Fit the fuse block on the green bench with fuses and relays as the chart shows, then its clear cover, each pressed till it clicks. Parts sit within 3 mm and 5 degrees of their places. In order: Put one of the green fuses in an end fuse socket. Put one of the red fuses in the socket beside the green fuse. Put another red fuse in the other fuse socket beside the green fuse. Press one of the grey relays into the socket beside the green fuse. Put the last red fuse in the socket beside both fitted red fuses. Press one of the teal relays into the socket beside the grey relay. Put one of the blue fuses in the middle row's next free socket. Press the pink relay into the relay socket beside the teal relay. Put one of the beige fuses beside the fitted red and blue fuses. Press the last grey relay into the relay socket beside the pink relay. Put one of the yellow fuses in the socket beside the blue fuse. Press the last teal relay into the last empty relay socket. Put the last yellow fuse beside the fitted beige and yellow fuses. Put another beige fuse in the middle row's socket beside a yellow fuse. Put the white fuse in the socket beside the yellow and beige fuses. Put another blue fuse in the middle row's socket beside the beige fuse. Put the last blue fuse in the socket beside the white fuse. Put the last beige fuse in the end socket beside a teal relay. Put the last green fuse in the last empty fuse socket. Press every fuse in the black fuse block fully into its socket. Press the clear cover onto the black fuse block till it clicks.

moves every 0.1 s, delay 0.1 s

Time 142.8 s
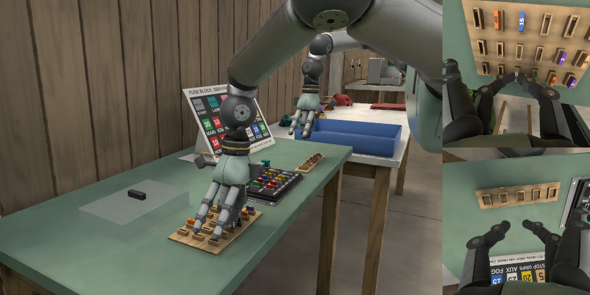C515 R577567548494599490447488416020t500480645i523596635m500518646r477603629e644481591 L505583416493599490552512584000t500509644i523405636m500493646r477406637e536478363

L508480510
L514478520500500501500
L521481531501500502500i500504503r500504503
L525485539501500502500i500505503r500505503
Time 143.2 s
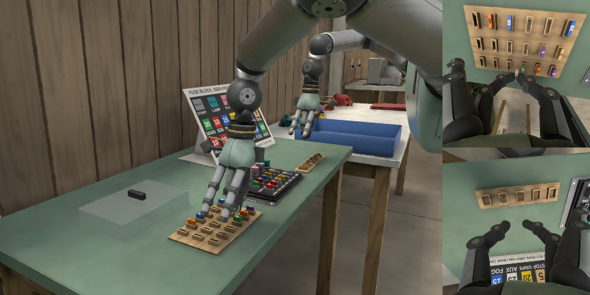C515 R577567547494599490447488416020t500480645i523596635m500518646r477603629e644481591 L511575425492599490552513584000t500509644i523411640m500493646r477411640e536473368

L525489541501500502500e494488532
L525493542502500502500i500501500r500501500e494490535
L526495542502500502500i500501500r500501500e494493536
L527497541502500502500i500502501r500502501e495495539
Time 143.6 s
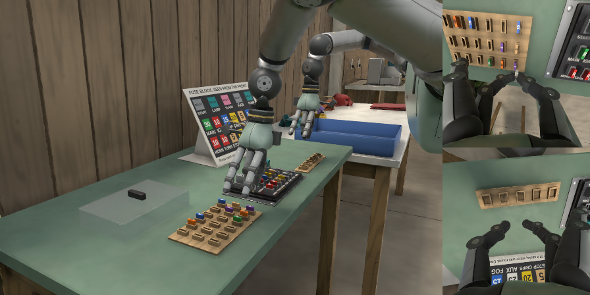C515 R577567548494599490447488416020t500480645i523596635m500518646r477603629e644481591 L522571444488599492552513585000t500509644i523415642m500493646r477415642e534469383

L527498540502500502500i500504502r500504502e497494540
L526498541502500502500e498496542
L525498541502500502500
L525501541502500502500i500503501r500503501
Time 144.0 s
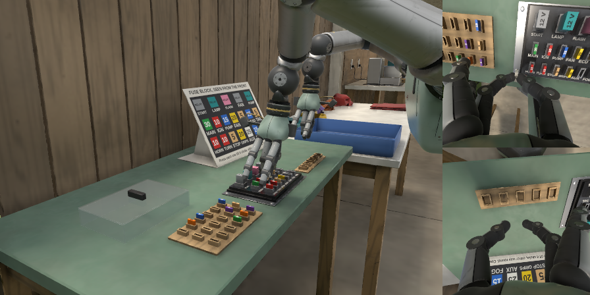C515 R577567548494599490447488416020t500480645i523596635m500518646r477603629e644481591 L533571462485599494551513585000t500509644i523418644m500493646r477418644e533467401

L525503541502500502500
L526505539502500502500
L526507538502500502500t500479489i500502501r500502501
L521509532
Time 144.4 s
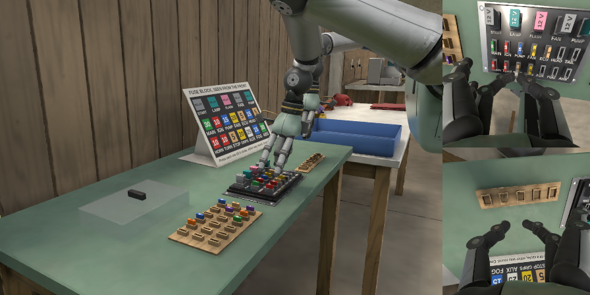C515 R577567548494599490447488416020t500480645i523596635m500518646r477603629e644481591 L544573480482598497550512585000t500509644i523421644m500493646r477421645e535468421

L516511523501501501500
L510511514e506505521
L505510506501500501500e503504512
L502507501
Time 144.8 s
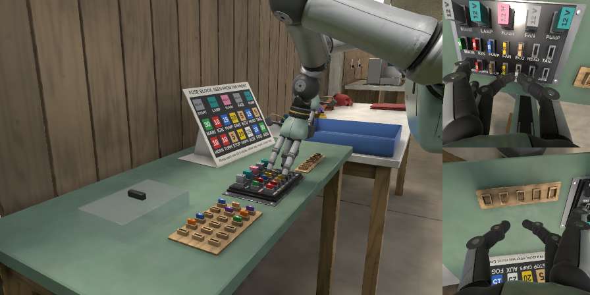C515 R577567548494599489447488416020t500480645i523596635m500518646r477603629e644481591 L549578488480598497551513585000t500509644i523422645m500493646r477422645e538471431

hold
hold
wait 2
L500499498
hold
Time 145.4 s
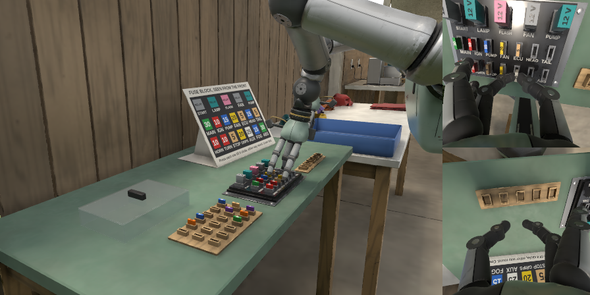C515 R577567548494599489447488416020t500480645i523596635m500518646r477603629e644481591 L549579488480598498551512585000t500509644i523422645m500493646r477422645e538472431

L500499498
hold
hold
L501501499
L500503499
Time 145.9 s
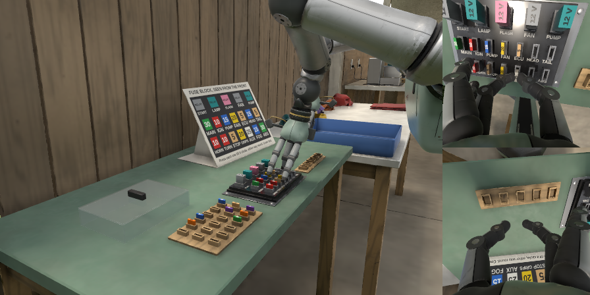C515 R577567548494599489447488416020t500480645i523596635m500518646r477603629e644481591 L549579488480598498551512585000t500509644i523422645m500493646r477422645e538472431

L500503499
L501502498
L503502498
L504501497500500499500
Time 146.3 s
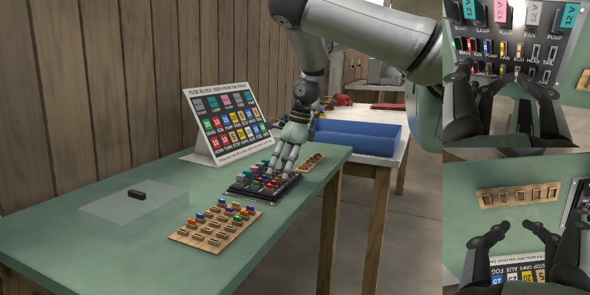C515 R577567548494599489447488416020t500480645i523596635m500518646r477603629e644481591 L549580487480598498551512585000t500509644i523422645m500493646r477422645e537472431

L502500498497500495500
L500500500495500492500
L499501501495500491500
L499503501496500492500
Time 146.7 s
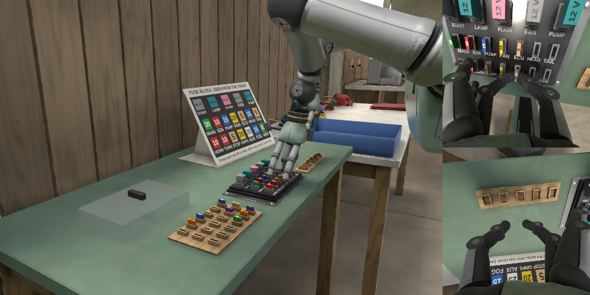C515 R577567548494599489447488416020t500480645i523596635m500518646r477603629e644481591 L549581487488599493552513585000t500509644i523422645m500493646r477422645e537474431

L499505500
L499507499499500498500
L499507499
hold
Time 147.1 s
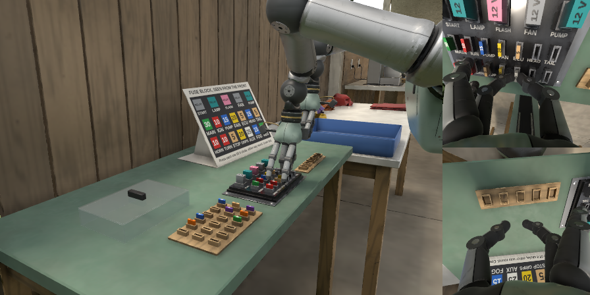C515 R577567548494599490447488416020t500480645i523596635m500518646r477603629e644481591 L548582488494599490552512584000t500508644i523422645m500493646r477422645e536475432

hold
L500503499t500485492m500526485
L500501499t500495498m500510496
L500499499t500501500m500500501
L500496499m500499500
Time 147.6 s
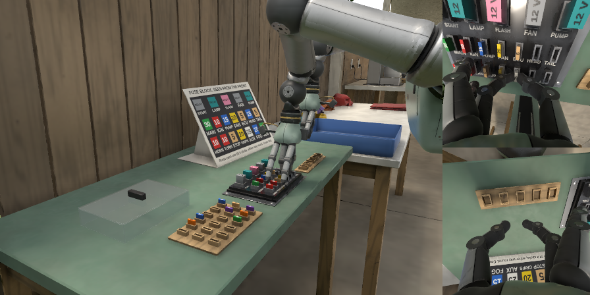C515 R577567548494599489447488416020t500480645i523596635m500518646r477603629e644481591 L548582488494599489552512584000t500509644i523422645m500492646r477422645e536475432

L499488498t500501500
L495480495m500500499
L485479484t500502499m500498499
L475483473t500503500i500489494m500497500r500489494
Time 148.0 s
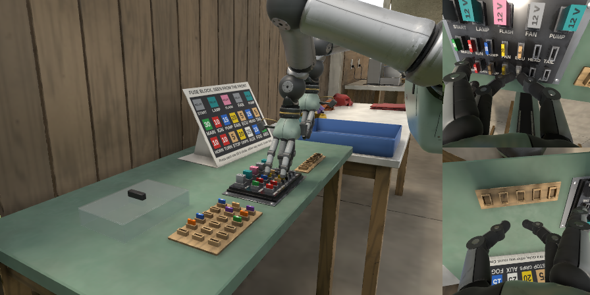C515 R577567548494599489447488416020t500480645i523596635m500518646r477603629e644481591 L546576487494599490552512584002t500510644i523422645m500491646r477422645e536471427

L469488466i500484491m500497500r500484491
L468494464t500503501i500484490r500480488
L467496464i500486490r500485490
L466496464i500489492m500499501r500490492e497496467
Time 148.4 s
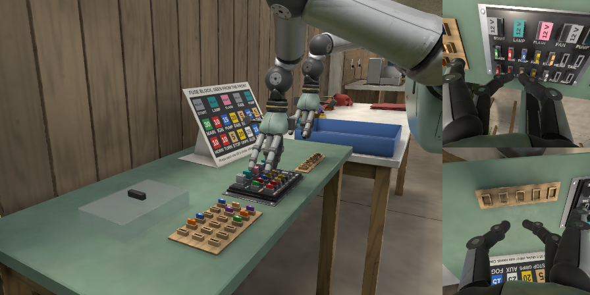C515 R577567548494599489447488416020t500480645i523596635m500518646r477603629e644481591 L532572472494599490552512584007t500513644i523408637m500488646r477405636e533469410

L465497463
L465498462i500496496r500497497
L466500461r500497498
L467501460r500497498
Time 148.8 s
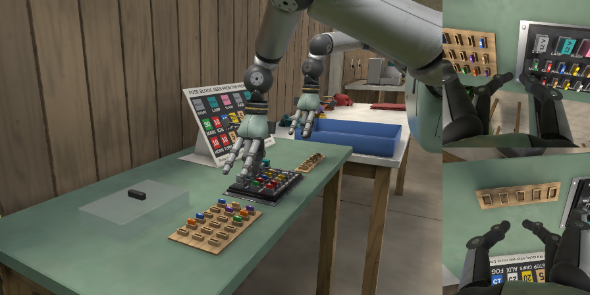C515 R577567548494599489447488416020t500480645i523596635m500518646r477603629e645481591 L517571457494599490552512584009t500514645i523399630m500487647r477401633e532469396

L467502462i500496496r500496496
L466503464i500496496r500498498
L466506465i500496496r500498498
L466508464i500496496r500496497e500506485
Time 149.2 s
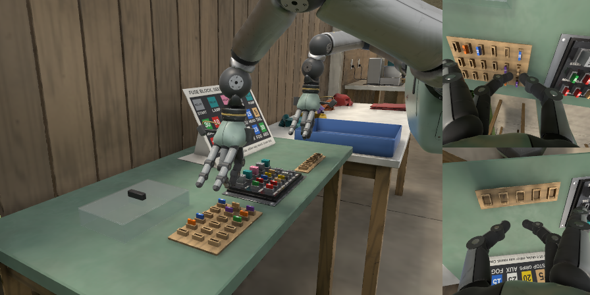C515 R577567548494599489447488416020t500480645i523596635m500518646r477603629e645481591 L501572440494599490552512584009t500514645i523401632m500487647r477400631e532471384

L469512467i500496496e499507489
L473515471i500496496r500498498
L485519481e495517494
L496519492500500501500e494519496
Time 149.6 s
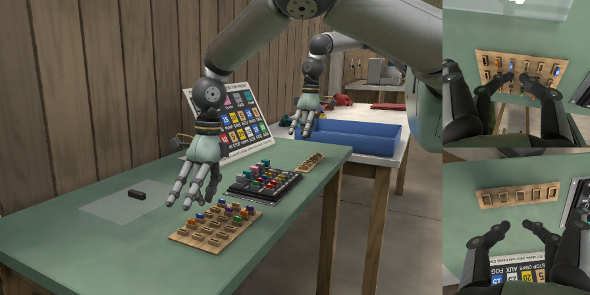C515 R577567548494599490447488416020t500480645i523596635m500518646r477603629e645481591 L488578427494599490552512584009t500514645i523402633m500487647r477397629e531476379

L501514498e495515499
L501508500i500496496
L501504500
hold
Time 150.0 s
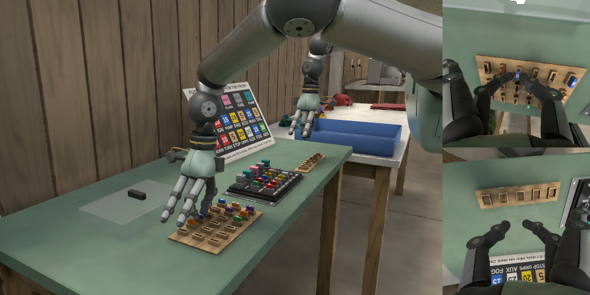C515 R577567548494599490447488416020t500480645i523596635m500518646r477603629e645481591 L488584426494599489552512584009t500514645i523402633m500487647r477397629e530480379

hold
Li500496496
Li500494494
L502499500
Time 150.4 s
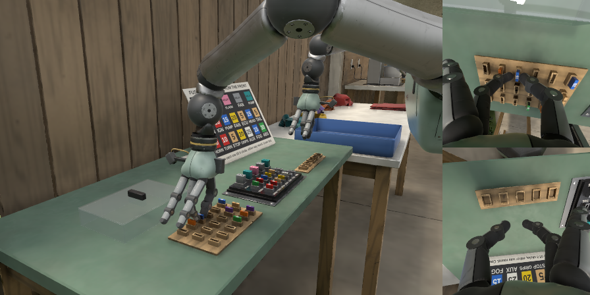C515 R577567548494599490447488416020t500480645i523596635m500518646r477603629e645481591 L488584426494599489552512584009t500514645i523402633m500487647r477397629e530480379

L502499501
Li500496496
hold
hold
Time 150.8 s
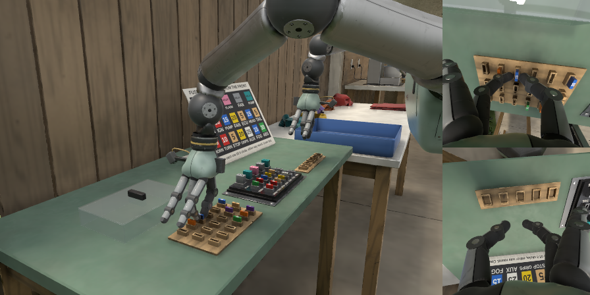C515 R577567548494599490447488416020t500480645i523596635m500518646r477603629e644481591 L488584427494599490552512584009t500514645i523402633m500487647r477397629e530480379

Lt500497500m500504499
Lt500496500m500506499
Lt500496500i500496496m500506500
Lt500496500m500505500
Lt500497499m500505498
Lt500488494i500498499m500519489r500505504
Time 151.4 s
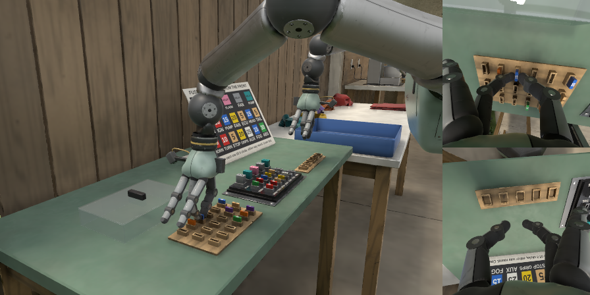C515 R577567548494599490447488416020t500480645i523596635m500518646r477603629e644481591 L488584427494599490552512584002t500511645i523402633m500491647r477397629e530480379

Lt500480489i500501501m500530481r500506505
Lt500478487i500505504m500532478r500506505
L501497499t500478488i500507505m500532479r500506505
L500492499i500507505r500506505
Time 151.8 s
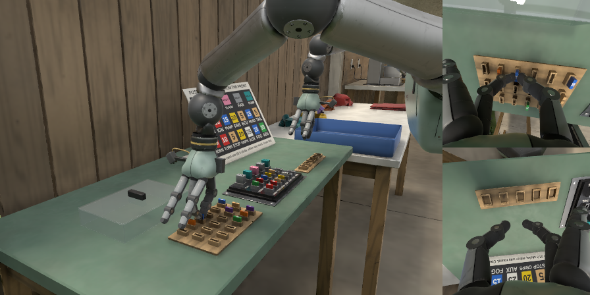C515 R577567548494599490447488416020t500480645i523596635m500518646r477603629e644481591 L488584427494599490552512584000t500509644i523402634m500493646r477402633e530480379

L503485504i500505504r500507505
L509479511500500501500i500506504r500507504
L517477521i500506504r500507504
L526482533501500502500i500503502r500507504
